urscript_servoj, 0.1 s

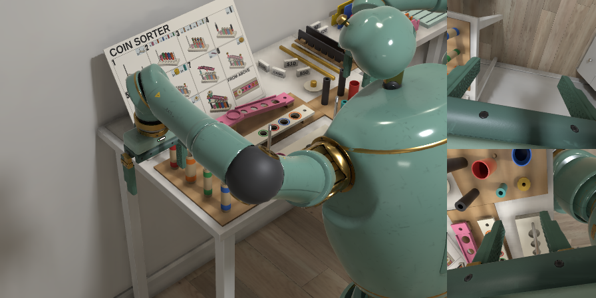R joints 119 56 -81 133 -110 118 126, 390 -200 152, 0 6 -100, -100 -6 0, 50. L joints 46 134 -21 116 164 -106 39, 327 467 249, 0 0 -100, 0 100 0, 110. Torso joints 183. Base. Camera -605 1068 1241, 59 -49 -64, -64 -77 0
servoj([2.0797, 0.9812, -1.4067, 2.3249, -1.9125, 2.0629, 2.1973]) # right
rq_move(138) # right
servoj([0.8078, 2.3443, -0.3601, 2.0293, 2.8672, -1.8506, 0.6829]) # left
rq_move(0) # left
set_torso([0.183])
set_base([0.000, 0.000, 0.0000])

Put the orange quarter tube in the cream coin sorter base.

servoj([2.0824, 1.1009, -1.4506, 2.3698, -1.9628, 2.0937, 2.1216]) # right
servoj([0.8069, 2.3447, -0.3591, 2.0299, 2.8663, -1.8502, 0.6836]) # left
set_base([0.000, 0.000, 0.0001])
